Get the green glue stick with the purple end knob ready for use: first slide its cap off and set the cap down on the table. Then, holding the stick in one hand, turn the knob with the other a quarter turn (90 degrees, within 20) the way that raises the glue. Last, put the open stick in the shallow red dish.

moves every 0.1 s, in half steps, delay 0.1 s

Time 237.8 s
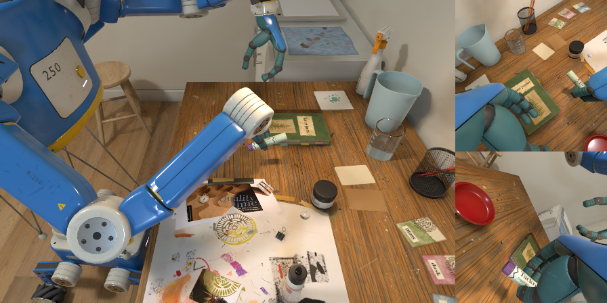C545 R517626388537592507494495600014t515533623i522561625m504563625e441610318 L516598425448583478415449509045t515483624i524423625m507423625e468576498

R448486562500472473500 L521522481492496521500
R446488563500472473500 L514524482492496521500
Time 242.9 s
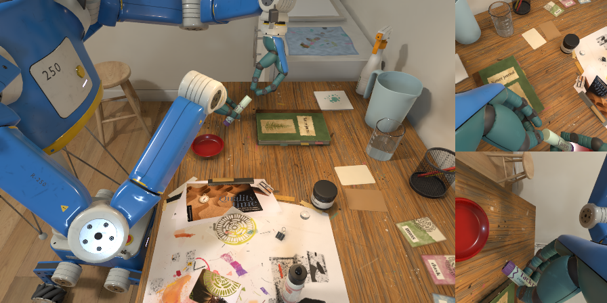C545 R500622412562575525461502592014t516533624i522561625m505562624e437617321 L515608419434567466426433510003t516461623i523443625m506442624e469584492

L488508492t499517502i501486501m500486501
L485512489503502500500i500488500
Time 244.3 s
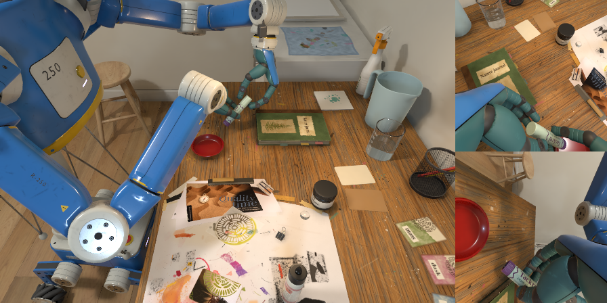C545 R500622412562574525461502592014t516533624i522561625m505562624e437617321 L509614416434568468426433510017t515469625i524437625m506437626e467588493

Lt501490497i500503499m500504498
Lt502483493i499506497m500507496
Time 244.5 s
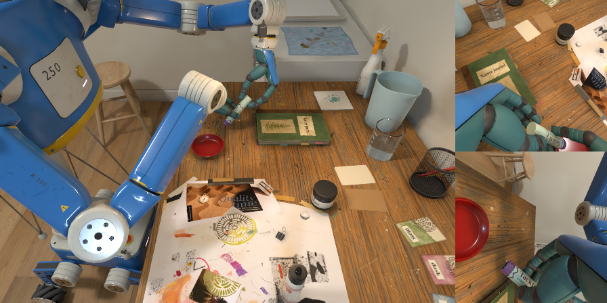C545 R500622412562575525461502592014t516533624i522561625m505562624e437617321 L509614416434568468426433510015t515468625i524438626m506438626e467588493

Lt502482493i499508497m500509496
Lt502482494i498509497m499510496
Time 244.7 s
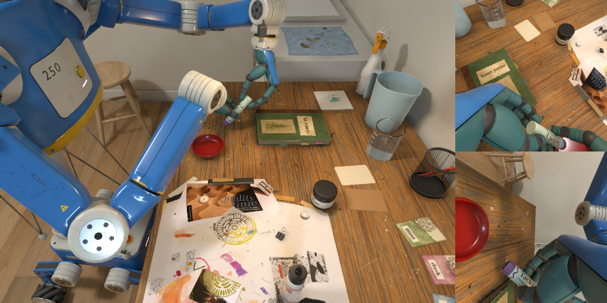C545 R500622412562574525461502592014t516532624i522561625m505562624e437617321 L509614416434568468426433510013t515466624i524438625m506438625e467588493

hold
hold
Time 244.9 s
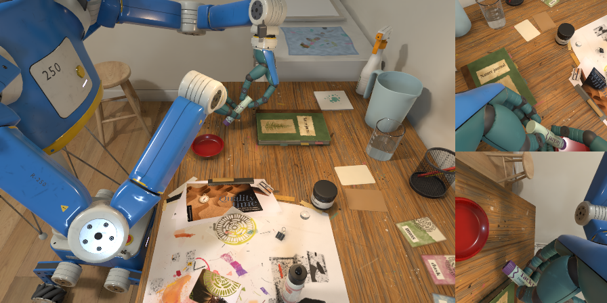C545 R500622412562574525461502592014t516532624i522561625m505562624e437617321 L509614416434568468426433510012t515465624i524438625m506439625e467588493

L500496500t501483494
L503496500500502500500
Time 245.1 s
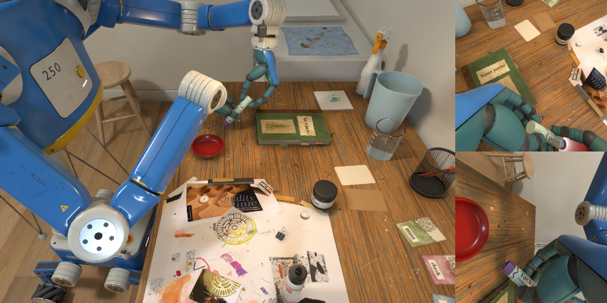C545 R500622412562575525461502592014t516532624i522561625m505562624e437617321 L509614416434568468426433510012t515466624i523438625m505439625e467588493

L503494500
L504492502
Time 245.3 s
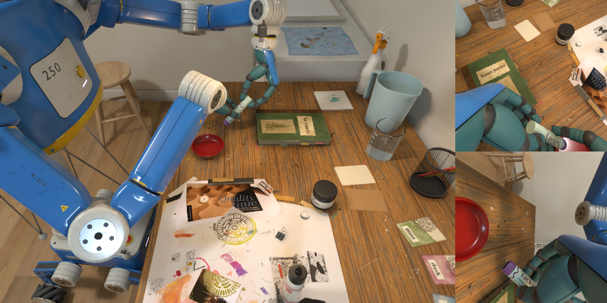C545 R500621412562574525461502592014t516532624i522561625m505562624e437617321 L509614416434568468427433510012t515466624i523438625m505439625e467588492

L505490503
Rt503515495 L505488503
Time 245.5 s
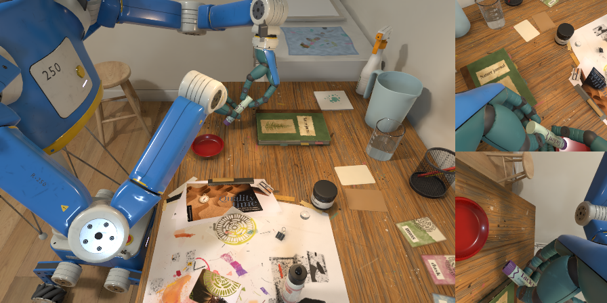C545 R500621412562574525461502592014t515532624i522561625m505562624e437617321 L509614416433568469427433511012t515466624i523438625m505439625e467588492

L505488503
L507488502
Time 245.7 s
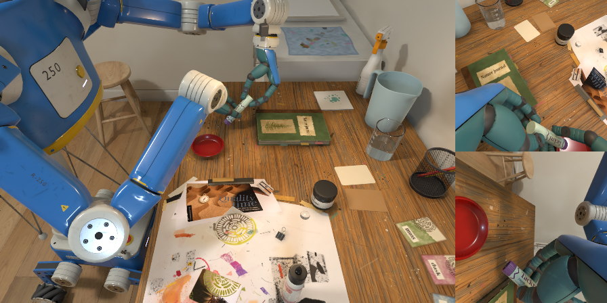C545 R500621412562574525461502592014t515532624i521561625m505562624e437617321 L510613416433568469427433511012t515466624i523438625m505439625e467588492

hold
hold
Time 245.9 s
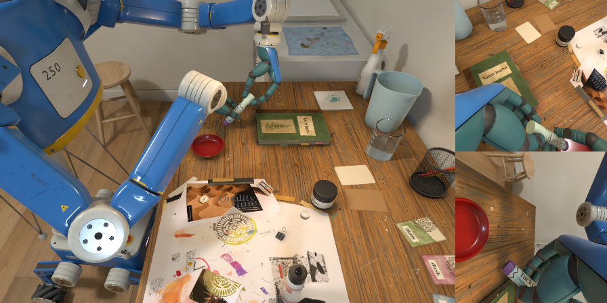C545 R500622412562575525461502592014t516532624i522561625m505562624e437617321 L511612417434568469427433511012t515466624i523438625m505439625e468587492

L497498500
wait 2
L504490504t501485495m501508497
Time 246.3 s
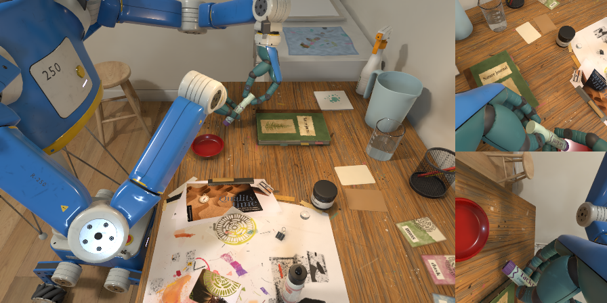C545 R500622412562575525461502592014t516532624i522561625m505562624e437617321 L511612417434568469427433511012t515466624i523438625m505439625e468587492

L511482506500498500500t500486496i499508498m501507497
L516476510t500487496
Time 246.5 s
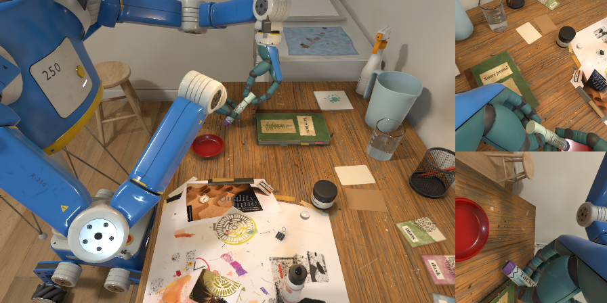C545 R500622412562575525461502592014t516532624i522561625m505562624e437617321 L511611417434568469427433510012t515466624i523438625m506439625e468587492

L518476508t500488496i499507498m500506497
L511482506
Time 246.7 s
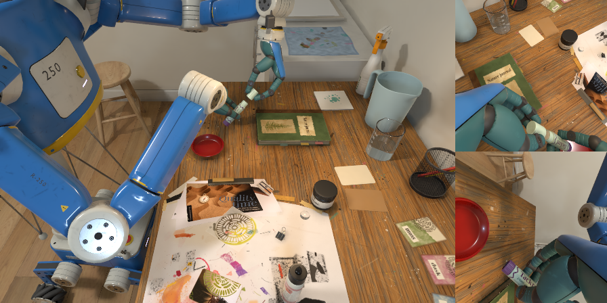C545 R500622412562574525461502592014t516532624i522561625m505562624e437617321 L513609418434568468427433510012t514466624i524438625m507439625e469585491

Li499506498
hold
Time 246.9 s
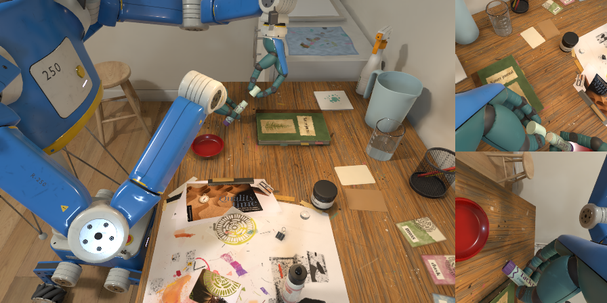C545 R500622412562574525461502592014t516532624i522561625m505562624e437617321 L515608419434568468427433510013t514466624i524438625m507439625e469584491

L499496499
Lt502488496
R502496496502504506500 L494504505503498495500
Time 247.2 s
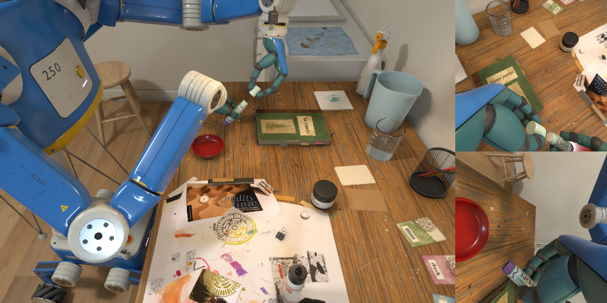C545 R500622412562574525461502592014t516532624i522561625m505562624e437617321 L515608419434568468427433510013t514466624i524439625m507439625e469584491

R506496492505510514500 L485516519511494485500
R510494491509516522500 L480526531517490477500
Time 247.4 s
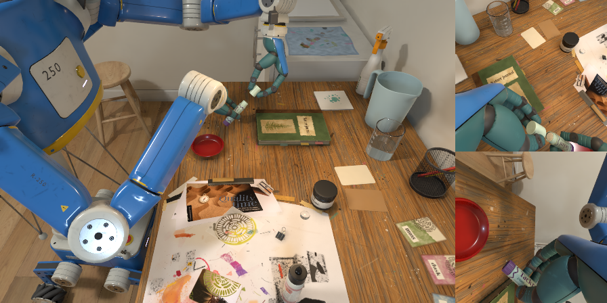C545 R500622411560576524462500593014t516532624i522561625m505562624e437617321 L514609420436570468425435508013t514466624i524438625m507439625e468584494

R513494488510518526500 L475532535520486471500
R514494485510520526500 L474534537520486471500
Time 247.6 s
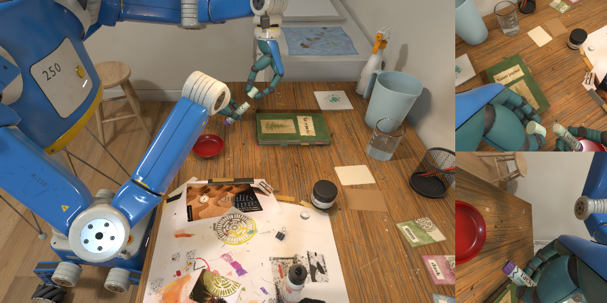C545 R501621410557579523467496594014t516532624i522561625m505562624e437617321 L513612422442575470420439503013t514466624i524438625m507439625e466585496

R514494482511520528500 L472536538522486470500
R514494482511522528500 L474536537522486470500
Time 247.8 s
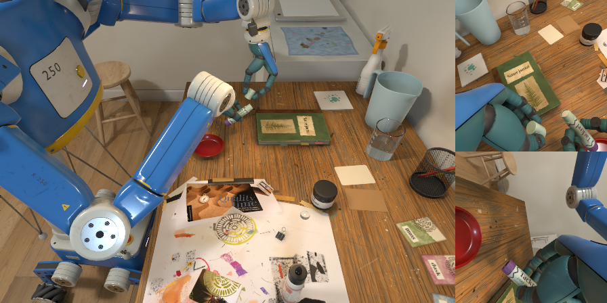C545 R503621409549584523476488596014t516532624i522561625m505562624e437617322 L510617427454585474413451492013t514466624i524438625m507439625e461586504

R515496484510522529500 L474536537522488470500
R515496484510520529500 L472538535520488471500
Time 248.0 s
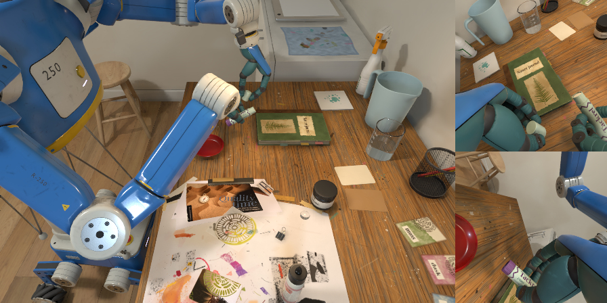C545 R504621407543587523483483597014t516532624i522561625m505562624e438617322 L509620431462590478410459486013t514466624i524438625m507439625e459586506

R515494484511520528500 L474540537522486470500
R515494484511520528500 L475544535522486470500
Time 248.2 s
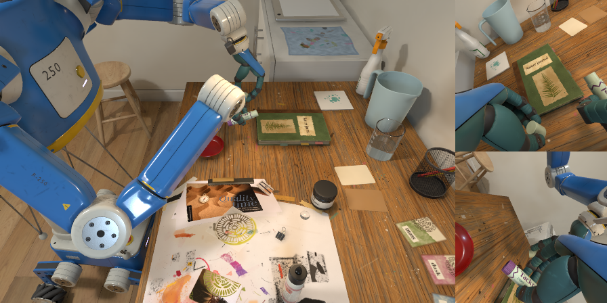C545 R505621406536591523492479597014t516532624i522561625m505562624e438617323 L507624435473595483407470480013t514466624i524438625m507439625e456587510

R515494484511520528500e502502511 L477550531522486470500
R514496482511520528500 L479554524519488473500
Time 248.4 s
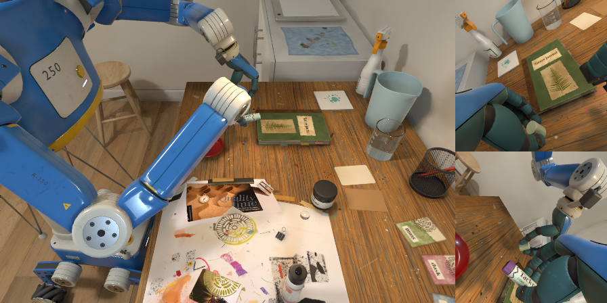C545 R507621404528593524501475597014t516532624i522561625m505562624e438617323 L505629439484598489406482473013t514466624i524438625m507439625e453588513

R514496482511520528500 L485554513514492480500
R515496484510520526500 L491548505509494486500e493522495
